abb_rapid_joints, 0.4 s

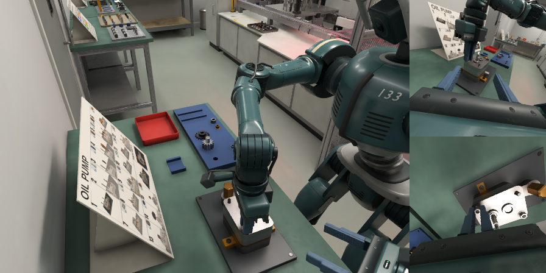R joints 96 -8 -94 57 -82 89 -102, 497 102 105, 0 1 -100, -22 -98 -1, 12. L joints 61 92 -86 123 8 32 -120, 395 220 138, 45 -88 -13, -89 -45 -1, 75. Torso joints 370. Base. Camera 725 446 631, -29 -76 -57, -93 37 -2
T_ROB_R: MoveAbsJ [96.0,-8.4,-94.0,56.8,-82.1,88.7,-102.3], vmax, fine, tool0;
T_ROB_R: g_MoveTo 12.4;
T_ROB_L: MoveAbsJ [61.1,91.9,-86.5,122.6,8.0,31.7,-119.6], vmax, fine, tool0;
T_ROB_L: g_MoveTo 75.0;
Set_torso [369.6];
Set_base [0.0,0.0,0.0];

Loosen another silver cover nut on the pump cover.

T_ROB_R: MoveAbsJ [95.1,-8.3,-92.5,56.7,-83.5,89.8,-148.7], vmax, fine, tool0;
T_ROB_R: g_MoveTo 27.7;
T_ROB_L: MoveAbsJ [61.1,91.9,-86.5,122.7,8.0,31.7,-119.5], vmax, fine, tool0;
Set_base [0.1,0.0,0.0];
